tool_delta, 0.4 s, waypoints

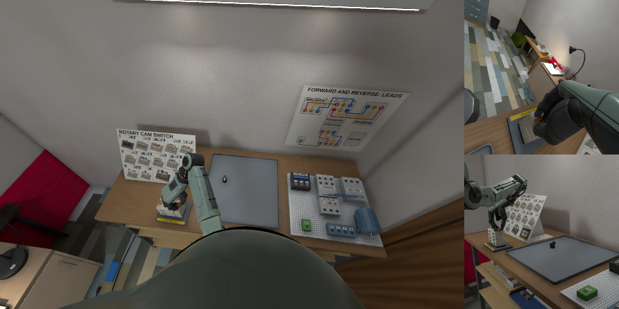R -250 843 357, 0 100 0, -87 0 -49, 9, tips 20 42 148, 30 70 149, 8 70 149, -14 52 67. Base. Camera 952, 0 79 61, 100 0 0

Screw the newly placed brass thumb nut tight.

R500500500500500518491t502512496i499495498m500492497r500499501 B500500500
